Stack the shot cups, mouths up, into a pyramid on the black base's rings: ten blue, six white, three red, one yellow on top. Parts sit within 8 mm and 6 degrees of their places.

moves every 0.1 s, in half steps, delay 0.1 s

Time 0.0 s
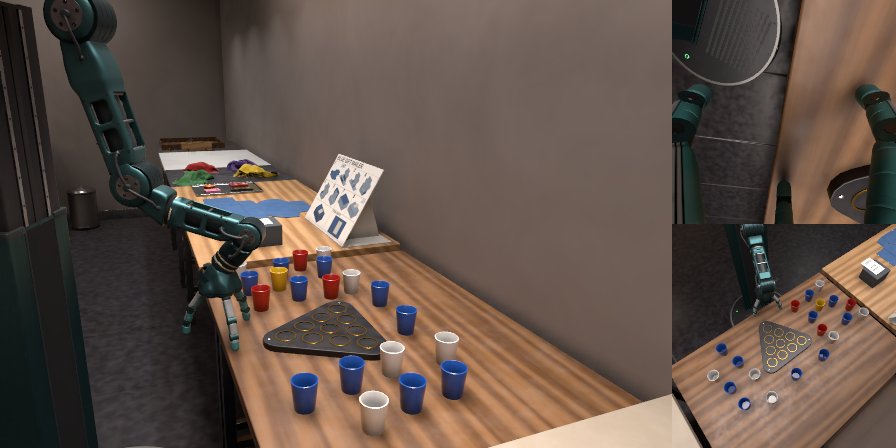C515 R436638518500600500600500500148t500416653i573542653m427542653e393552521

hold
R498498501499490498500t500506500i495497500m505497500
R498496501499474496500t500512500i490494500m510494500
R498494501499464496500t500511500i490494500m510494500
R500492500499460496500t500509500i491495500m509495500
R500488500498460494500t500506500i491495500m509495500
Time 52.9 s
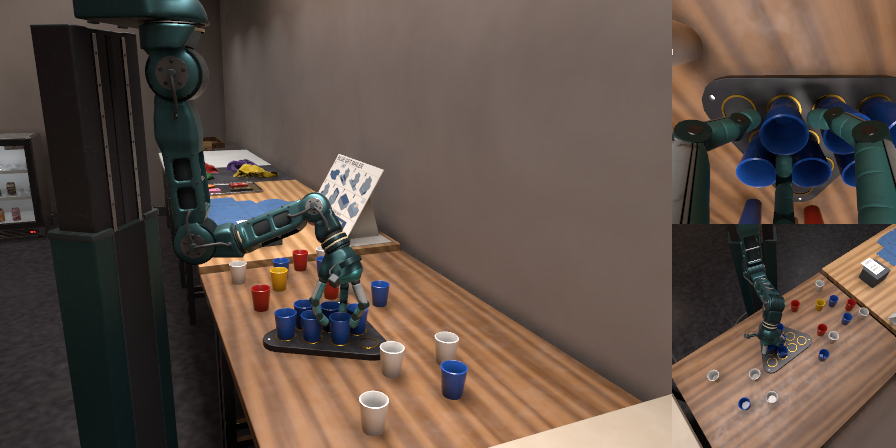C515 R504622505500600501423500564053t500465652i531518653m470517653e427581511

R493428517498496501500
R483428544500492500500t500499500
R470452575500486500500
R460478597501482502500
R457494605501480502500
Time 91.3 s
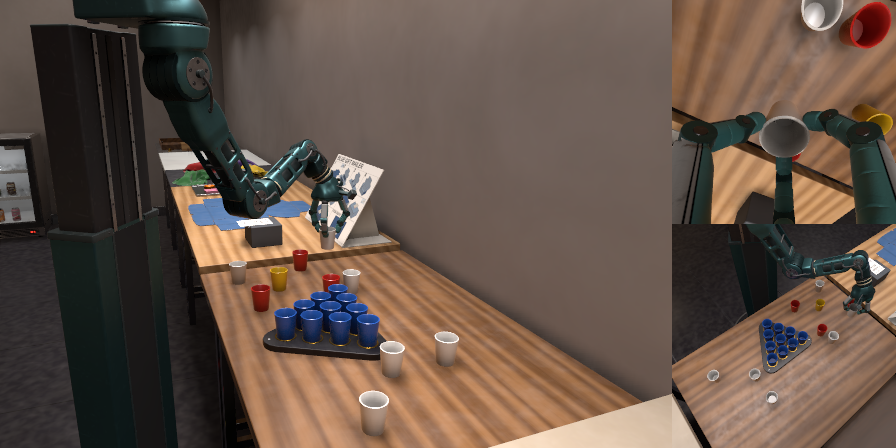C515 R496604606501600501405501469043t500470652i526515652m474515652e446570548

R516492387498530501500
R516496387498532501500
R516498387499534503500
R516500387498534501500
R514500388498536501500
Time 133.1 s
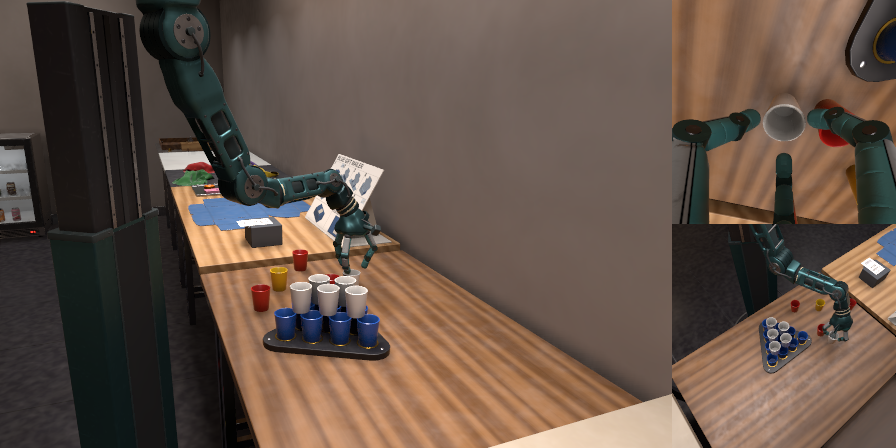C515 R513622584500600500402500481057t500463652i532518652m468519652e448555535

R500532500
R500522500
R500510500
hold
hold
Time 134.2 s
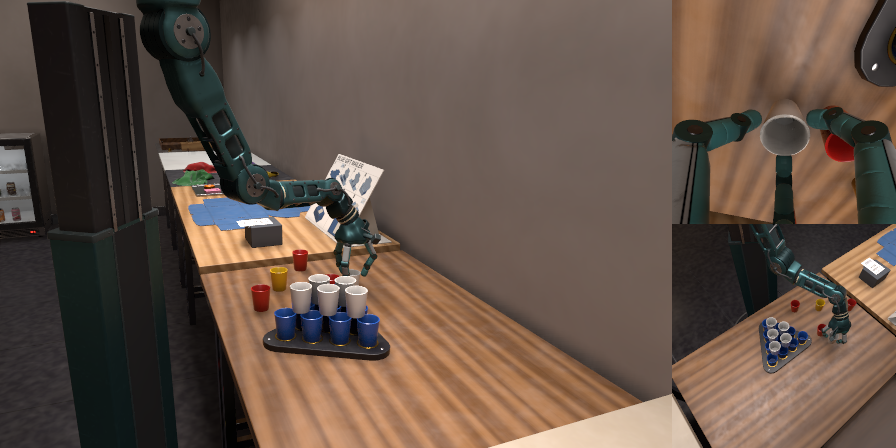C515 R513627584500600500402500481049t500467652i529517652m472516652e449555536

Rt500501500i498499500m501499500
Rt500503499i494497498m505497498
Rt500507498i490494497m509495497
hold
R500496500i491495497m509495497
R500476500
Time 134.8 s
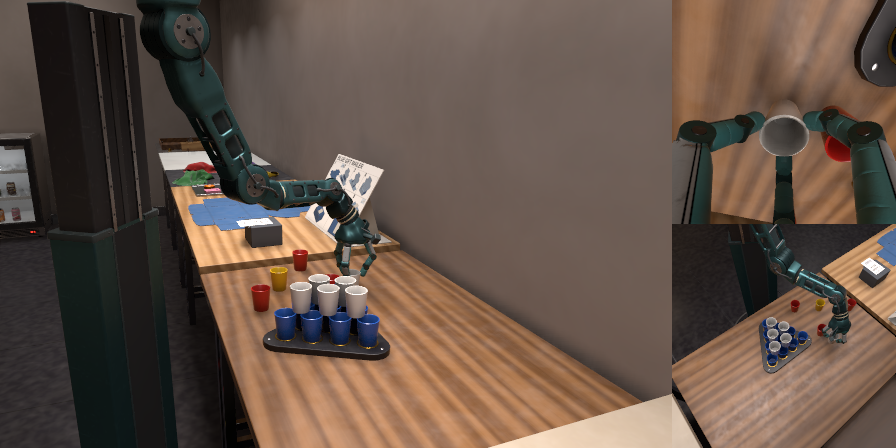C515 R513627584500600500402500481044t500470652i526515652m474515651e449555536

R500452500
R499422498
R497402492500504500500
R492406469500516500500
R485424442500528500500
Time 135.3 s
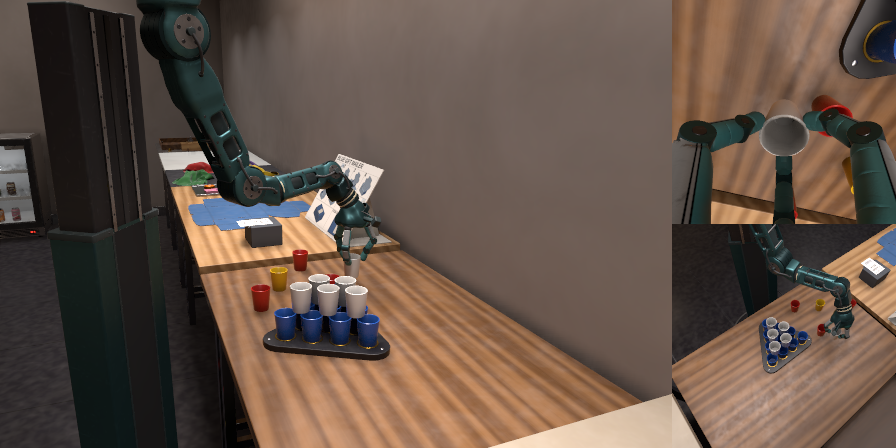C515 R512610583500600501401500483044t500470652i526515652m474515651e446556533

R481448424498536501500
R481466422498538501500
R481480424499540503500
R481486424499540503500
R482488426498540501500
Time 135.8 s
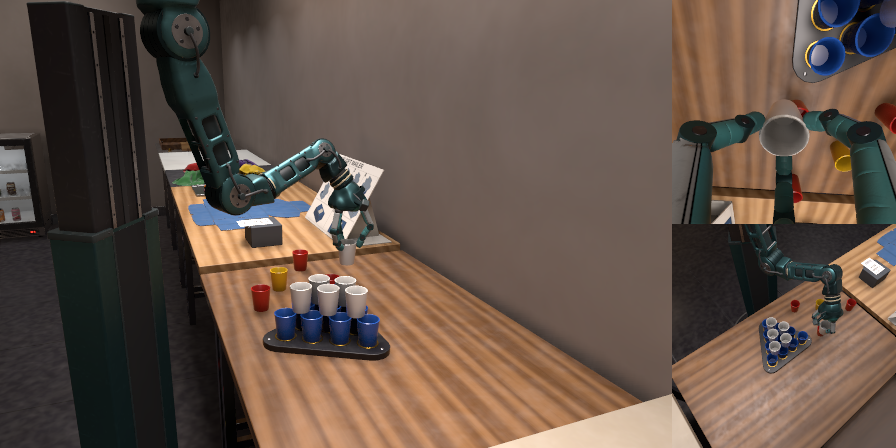C515 R508599564500600501401500515044t500470652i526515652m474515651e440560525

R483492428498540501500
R483496430500540500500
R484502432500540500500
R484510434498538501500
R484518438498536501500
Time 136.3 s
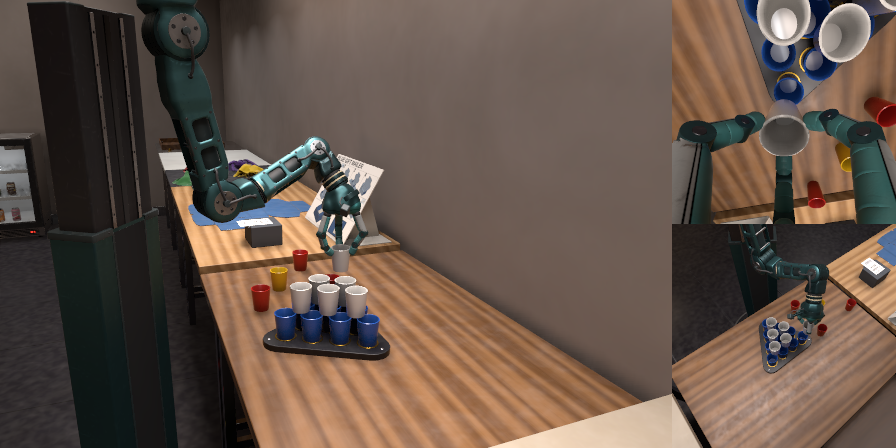C515 R503598546501600501412500548044t500470652i526515652m474515651e435561519

R489528455498528501500
R493536471498518501500
R496526487
R498512494500502500500
hold
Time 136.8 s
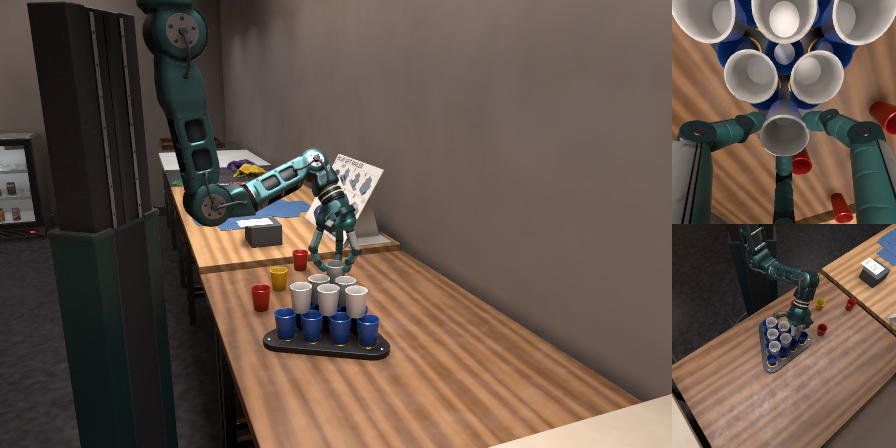C515 R501605537500600500422500563044t500470652i526515652m474515651e431562516

hold
R501512502
R501522502
R500522500
R500512500
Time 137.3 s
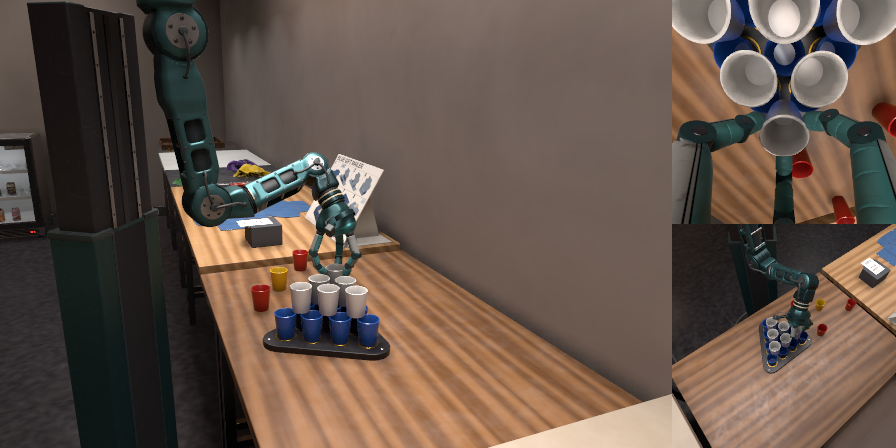C515 R501608538500600500422500563044t500470652i526515652m474515651e431562516

R500506500
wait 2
Rt500503499i496497498m504498499
Rt500501500i500500501m501500500
Rt500499500i501500500m499500500
Rt500498500i501501500m499501500
Rt500497500i502501500m498501500
Ri502501500m498501500
hold
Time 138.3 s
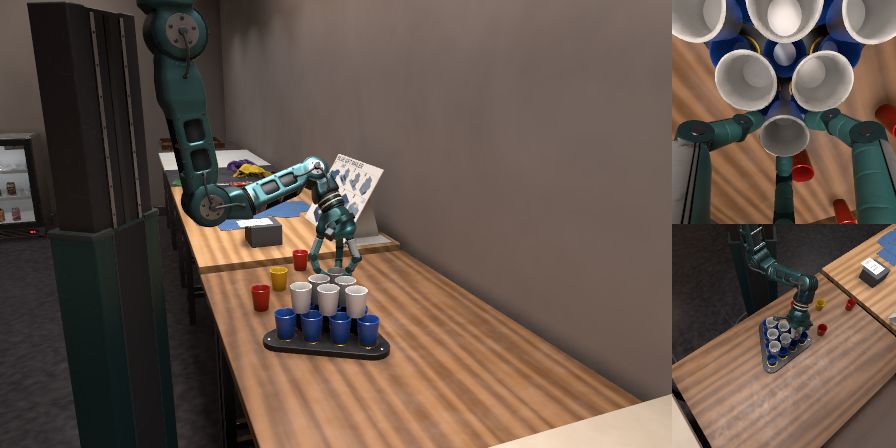C515 R501609538500600500422500563050t500466652i529517652m471517652e431562516

Rt500499500i502501500
R500498500
R500494500
R500486500
R500476500m499501500
R500458506t500499500
